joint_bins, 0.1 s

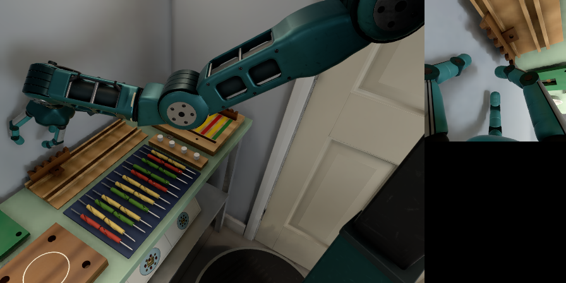R joints -48 45 51 -39 -75 -80, 546 426 125, 24 34 -91, -77 64 4, 54, tips 0 -48 152, 7 4 152, -42 24 152. Torso joints 706. Base. Camera -108 453 653, 54 -50 -67, -60 -79 10

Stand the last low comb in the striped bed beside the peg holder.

128 128 129 128 127 127 92 128 128 128 128 128 128 128 128 128 120 128 128 128
